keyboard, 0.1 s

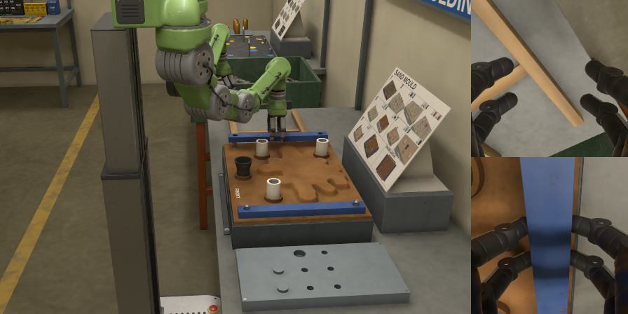R 150 756 1754, 1 100 0, -7 0 100, 29, tips 18 -22 145, 18 23 146, -18 23 146, -18 -22 146. L -65 703 2062, 0 100 0, -84 0 54, 63, tips 18 39 146, 18 -40 146, -18 -39 146, -18 39 147. Base. Camera 891, 0 43 90, 100 0 0

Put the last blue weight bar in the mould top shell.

R> f2 x15
